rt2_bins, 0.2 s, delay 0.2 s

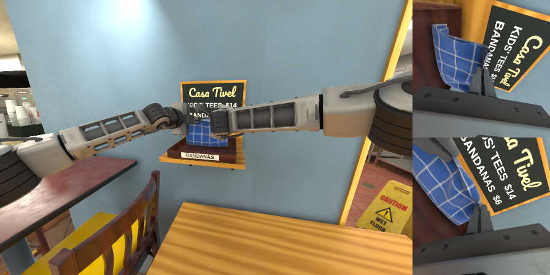R 692 -40 520, 98 -6 -17, 14 -32 94, 3. L 706 71 529, 89 -42 -16, 16 -3 99, 3. Base. Head 2 15. Camera 133 3 607, 97 3 -26, 3 -100 0

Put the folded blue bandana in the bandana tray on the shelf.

0 121 129 123 131 134 128 241 120 129 121 129 134 130 242 128 128 128 128 128
